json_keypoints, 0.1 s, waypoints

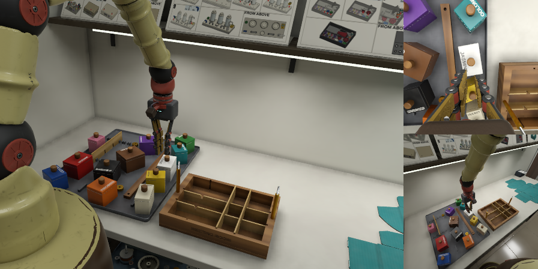R 563 215 993, 0 -1 -100, 45 -90 1, 15. Base. Camera -55 -549 1545, 65 61 -45, 71 -70 6
{"arm": {"points": [562.1, 216.1, 1113.4, 554.7, 230.4, 993.2, 570.3, 199.1, 993.6]}, "base": [0.0, 0.0, 0.000]}

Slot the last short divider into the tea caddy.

{"arm": {"points": [510.8, 344.7, 1112.9, 505.0, 362.2, 993.0, 519.9, 330.5, 992.8]}}
